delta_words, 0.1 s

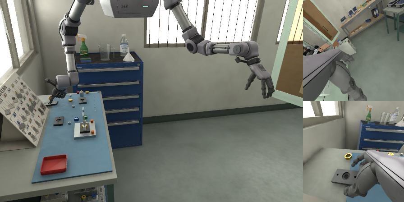R -631 655 1443, -51 86 -3, -1 3 100, 43, tips 15 7 125, 24 85 126, 5 43 74, -11 40 66, -27 38 59. L 540 434 1115, 0 100 0, -49 0 87, 96, tips 15 12 123, 26 -105 124, 5 -106 125, -16 -106 122, -40 -102 103. Base. Camera 703, 1 41 91, 100 -3 0

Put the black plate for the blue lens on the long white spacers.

R left 6 down 21 away 7 tipaway 0t500500500i500500500m500500500r500500499l500500500 L right 0 B500500500
